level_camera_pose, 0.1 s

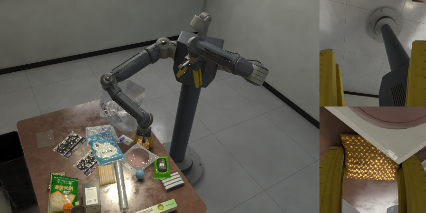R 22 1449 1257, 0 100 0, -100 0 9, 88. L 262 953 1334, 0 100 0, -75 0 66, 110. Camera 1456, 6 66 75, 100 -9 0
R505862564500600500400500509088 L565738583500600500425500566110

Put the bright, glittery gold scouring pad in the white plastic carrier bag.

R506862565500600500400500509087
